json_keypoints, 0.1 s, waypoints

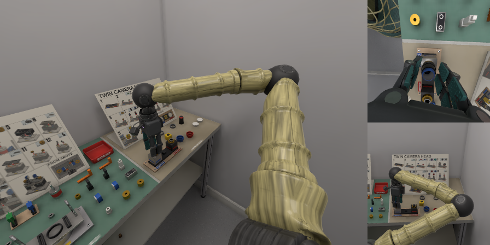R 549 -269 92, 0 -1 -100, 100 -7 0, 42. Base. Head -41 31. Camera 118 -60 491, 64 -57 -51, -66 -75 0
{"arm": {"points": [549.0, -267.7, 211.9, 517.6, -266.6, 92.0, 579.5, -270.6, 91.8]}, "base": [0.0, 0.0, 0.000], "head": [-0.723, 0.536]}

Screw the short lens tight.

{"arm": {"points": [548.9, -267.0, 210.6, 526.7, -289.7, 90.8, 570.5, -245.8, 90.4]}, "base": [0.1, 0.0, 0.000], "head": [-0.722, 0.537]}
